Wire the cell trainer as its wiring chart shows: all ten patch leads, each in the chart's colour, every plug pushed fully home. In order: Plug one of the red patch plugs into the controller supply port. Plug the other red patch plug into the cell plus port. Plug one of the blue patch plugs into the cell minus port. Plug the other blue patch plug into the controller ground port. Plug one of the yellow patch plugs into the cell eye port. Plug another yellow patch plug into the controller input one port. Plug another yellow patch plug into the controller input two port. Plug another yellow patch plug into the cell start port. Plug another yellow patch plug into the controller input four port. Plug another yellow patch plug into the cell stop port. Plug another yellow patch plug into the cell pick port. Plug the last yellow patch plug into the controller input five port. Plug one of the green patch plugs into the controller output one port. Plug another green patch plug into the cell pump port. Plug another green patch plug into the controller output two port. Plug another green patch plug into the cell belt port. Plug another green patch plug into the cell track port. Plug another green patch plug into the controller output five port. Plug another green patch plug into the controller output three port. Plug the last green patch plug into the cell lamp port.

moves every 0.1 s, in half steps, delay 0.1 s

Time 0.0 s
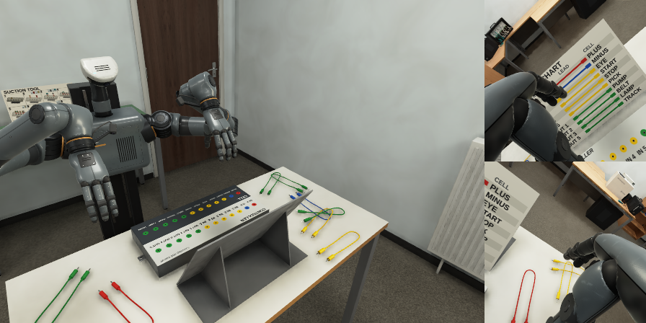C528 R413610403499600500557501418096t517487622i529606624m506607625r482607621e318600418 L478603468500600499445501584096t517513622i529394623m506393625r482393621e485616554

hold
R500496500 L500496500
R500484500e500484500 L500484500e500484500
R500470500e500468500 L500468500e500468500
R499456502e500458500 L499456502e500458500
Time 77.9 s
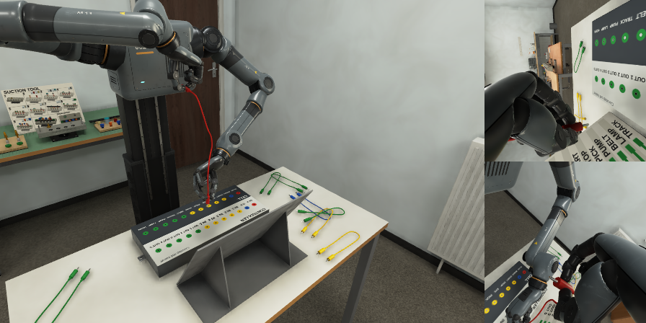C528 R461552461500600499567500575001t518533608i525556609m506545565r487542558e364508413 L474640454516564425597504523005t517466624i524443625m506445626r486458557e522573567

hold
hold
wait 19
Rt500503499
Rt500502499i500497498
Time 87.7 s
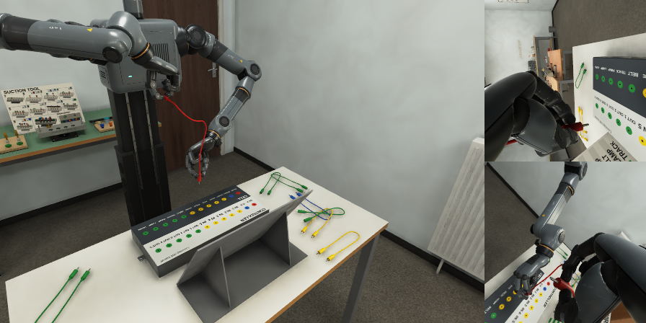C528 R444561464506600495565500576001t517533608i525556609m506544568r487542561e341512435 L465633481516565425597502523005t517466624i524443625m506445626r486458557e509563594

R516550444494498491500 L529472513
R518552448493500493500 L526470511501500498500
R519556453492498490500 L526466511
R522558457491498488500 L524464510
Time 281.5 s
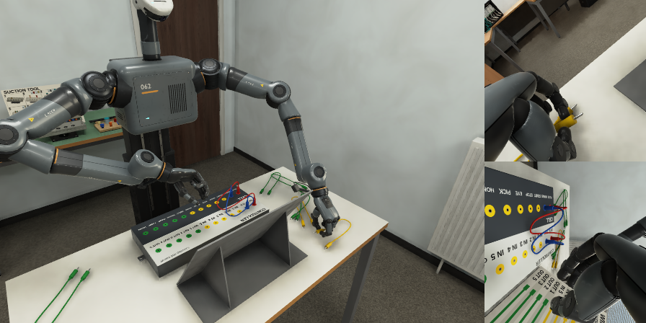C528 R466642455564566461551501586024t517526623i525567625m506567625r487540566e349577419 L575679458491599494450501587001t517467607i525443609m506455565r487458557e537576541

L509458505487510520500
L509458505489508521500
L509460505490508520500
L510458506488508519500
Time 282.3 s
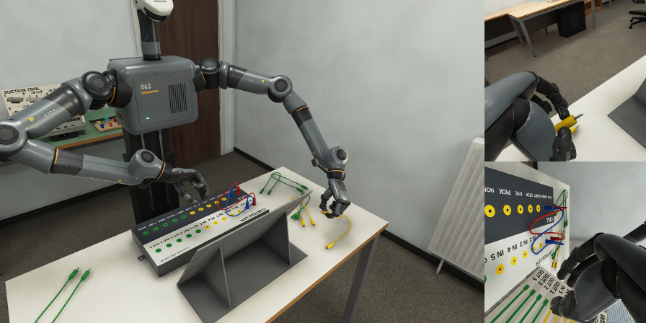C528 R466642455564566461551501586024t517526623i525567625m506567625r487540566e349577419 L578660460460590481462503592001t517467607i525443609m506455565r487458557e538570542

L507464504488508519500
L506468506490508517500
L504472505491506515500
L503478502494504513500
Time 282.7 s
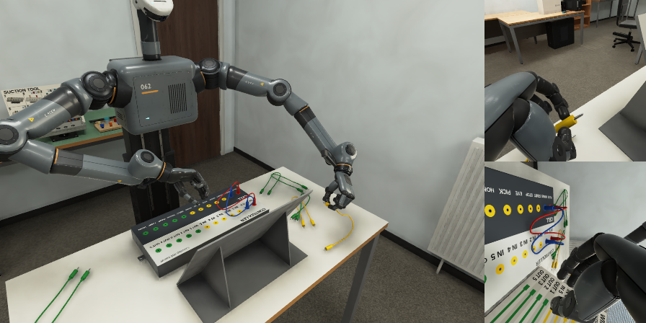C528 R466642455564566461551501586024t517526623i525567625m506567625r487540566e349577419 L579652461448582476467506594001t517467607i525444609m506455565r487458557e537573540

L502484501496504510500
L500492500
hold
hold
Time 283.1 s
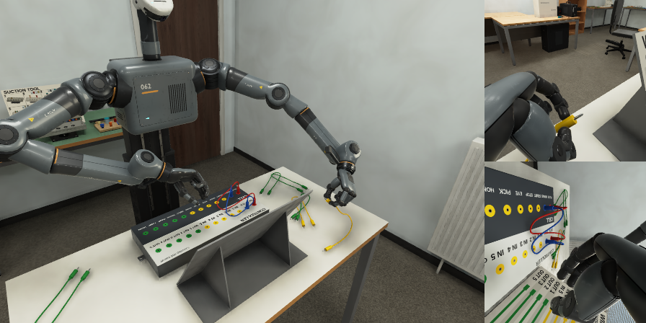C528 R466642455564566461551501586024t517526623i525567625m506567625r487540566e349577419 L579649461442578475468506595001t517467607i525444609m506455565r487458557e536576538

hold
R500496500 L499496502
R500488500e501488498 L500486500e503488507
R500474500e500474500 L500472500e501476506
R500458500e500460500 L499460502e501460503
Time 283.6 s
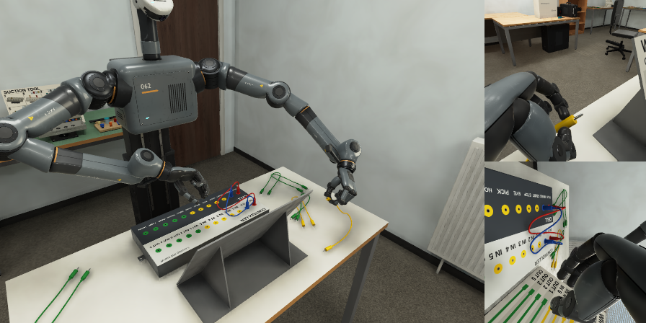C528 R466640455564566461551501586024t517526623i525567625m506567625r487540566e349576418 L579647461443578475468507595001t517467607i525444609m506455565r487458557e536575539

R499448502e501450498 L499448502e502448504
R499450502e501452498 L500450500e502450504
R500460500e500460500 L500458500e502460501
R500462500e500462500 L500462500e500462500
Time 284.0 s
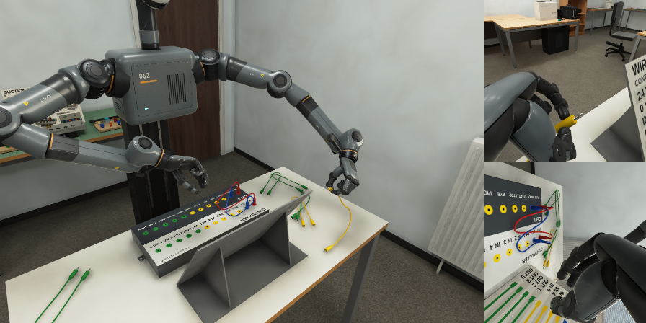C528 R466630455564566461551501586024t517526623i525567625m506567625r487540566e349566418 L579637461443578475468507595001t517467607i525444609m506455565r487458557e537565539

R500462500e500462500 L500462500e500462500
R498464499e500462500 L500464500e500462500
R500466500e500466500 L499466502e500466500
R500466500e499466502 L500464500e500466500
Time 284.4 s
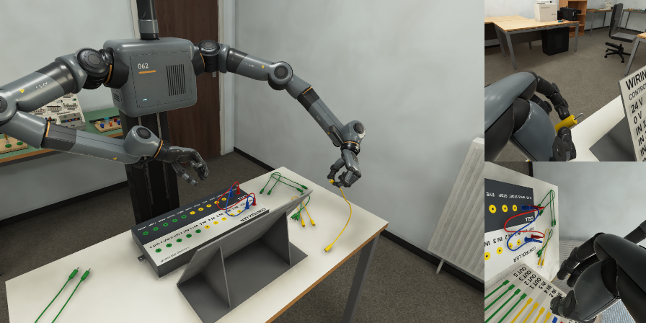C528 R466622455564566461551501586024t517526623i525567625m506567625r487540566e349558418 L579629461443578475468507595001t517467607i525444609m506455565r487458557e537557539

R500464500e499464502 L500462500e500464500
R500462500e500462500 L498464499e500462500
R500464500e500464500 L500464500e500464500
R500470500e499470502 L500470500e498470499
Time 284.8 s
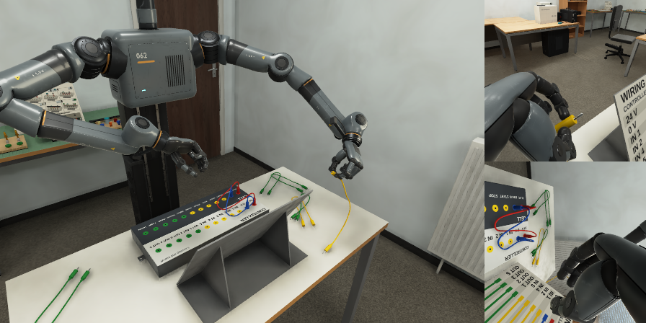C528 R466613455564566461551501586024t517526623i525567625m506567625r487540566e349550418 L579621461443578475468507595001t517467607i525444609m506455565r487458557e537549539

R500482500e500480504 L499482502e496482495
hold
L500500500
hold
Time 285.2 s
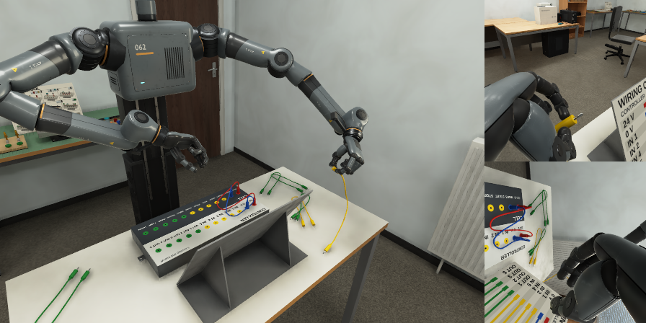C528 R466610455564566461551501586024t517526623i525567625m506567625r487540566e349545418 L579618461443578475468507595001t517467607i525444609m506455565r487458557e536544539

hold
hold
hold
L496484502495500504500
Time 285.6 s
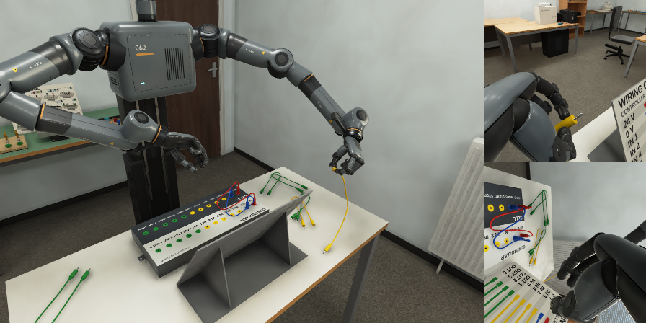C528 R466610455564566461551501586024t517526623i525567625m506567625r487540566e349545418 L579618461443578475468507595001t517467607i525444609m506455565r487458557e536545539

L492468505490500508500
L489456507487502513500
L486448508485502517500
L487442506485502517500
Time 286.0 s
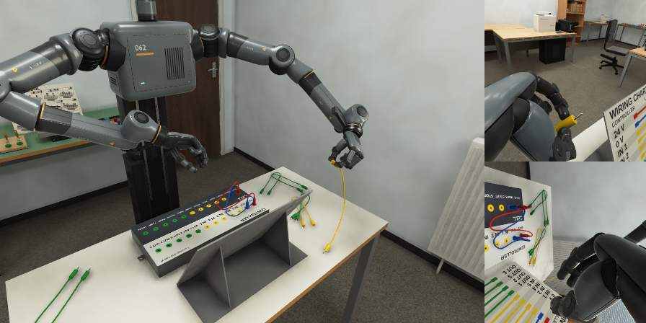C528 R466610455564566461551501586024t517526623i525567625m506567625r487540566e349545418 L577610462437572470468511594001t517467607i525444609m506455565r487458557e537542542

L488442504485502517500
L489442503488502516500
L492444502491504515500
L494444501492504514500
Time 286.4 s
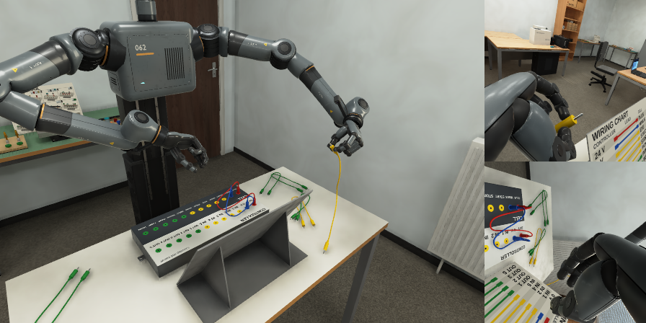C528 R466610455564566461551501586024t517526623i525567625m506567625r487540566e349545418 L575597463429561464468517593001t517467607i525444609m506455565r487458557e539537547

L493444503493502515500
L492444505493502515500
L492444505492504514500e500474507
L492442505493504512500
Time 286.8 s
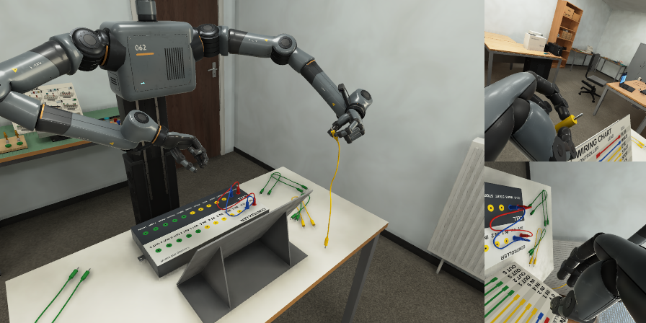C528 R466610455564566461551501586024t517526623i525567625m506567625r487540566e349545418 L573585463422551463468519593001t517467607i525444608m506455565r487458557e539533549

L488444504496504510500
L483442504497506505500
L480444506499508502500
L477446507500508500500
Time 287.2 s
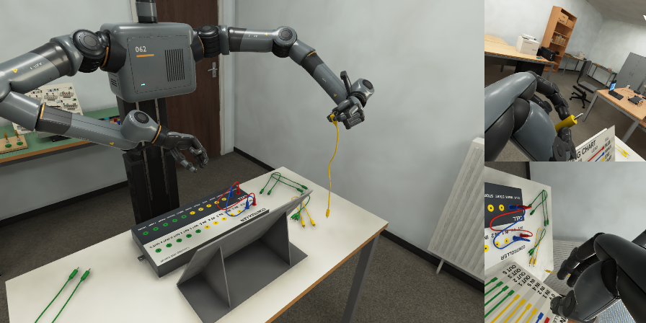C528 R466610455564566461551501586024t517526623i525567625m506567625r487540566e349546418 L570572464418545464470520593001t517467607i525444608m506455565r487458557e540527552

L474450505500508500500
L471450506500508500500
L470452507500508500500
L466450505500508500500
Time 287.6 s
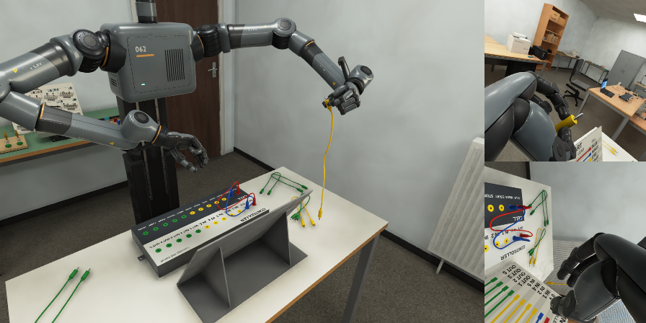C528 R466610455564566461551501586024t517526623i525567625m506567625r487540566e349546418 L565562466416545469476520595001t517467607i525444608m506455565r487458557e539520557

L465452504500508500500
L465454504500506500500
L463456503500506500500
L460456501499508502500
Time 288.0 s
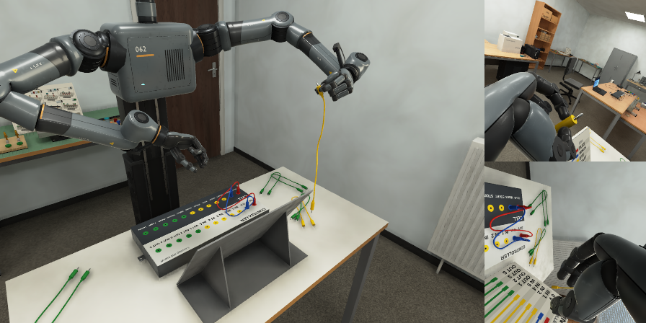C528 R466610455564566461551501586024t517526623i525567625m506567625r487540566e349546418 L557551467415546473480520596001t517467607i525444608m506455565r487458557e537514563

L454458498499510502500
L454460495500510500500e494476510
L454462491500510500500
L452468487500510500500
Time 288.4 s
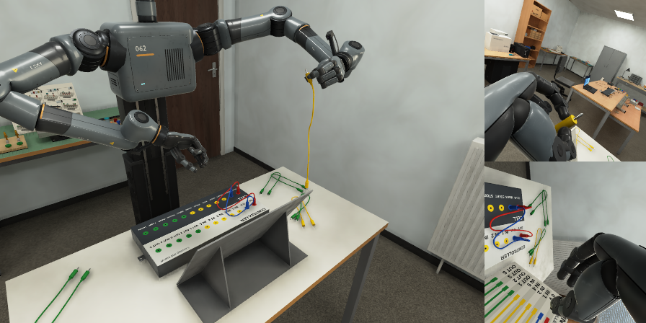C528 R466610455564566461551501586024t517526623i525567625m506567625r487540566e349545418 L547542466413545479487520597001t517467607i525444608m506455565r487458557e536509567

L451472484500510500500
L453470481500508500500
L452472480500508500500
L450474479500508500500
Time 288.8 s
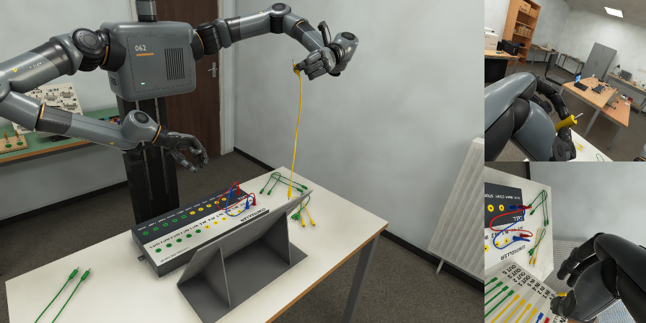C528 R466610455564566461551501586024t517526623i525567625m506567625r487540566e349545418 L537536463412545485493520598001t517467607i525444608m506455565r487458557e535507567

L448478477500508500500
L449478476500508500500
L447480475500508500500
L447482475500508500500
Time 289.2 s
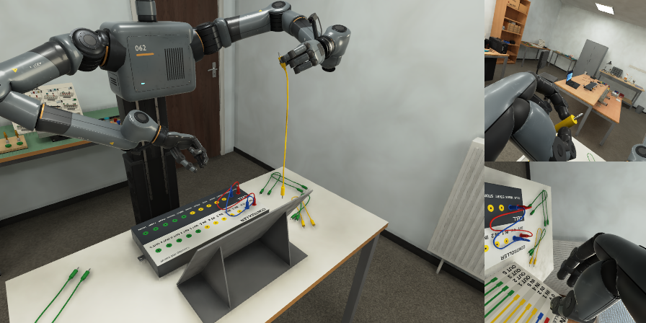C528 R466610455564566461551501586024t517526623i525567625m506567625r487540566e349545418 L526531458411546491500520598001t517467607i525444608m506455565r487458557e535505565

L447484475499506502500
L447486475500506500500e500488481
L448488473500506500500
L450490471500506500500
